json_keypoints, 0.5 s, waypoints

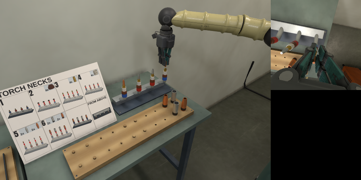R 858 -130 170, 0 0 -100, 1 -100 0, 9. Camera 108 443 643, 72 -38 -58, -48 -88 -2
{"arm": {"points": [857.6, -130.0, 290.3, 857.6, -115.1, 170.3, 857.8, -144.5, 170.3]}}

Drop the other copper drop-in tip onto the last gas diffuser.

{"arm": {"points": [856.9, -130.0, 282.2, 857.0, -119.8, 162.2, 857.2, -139.8, 162.2]}}
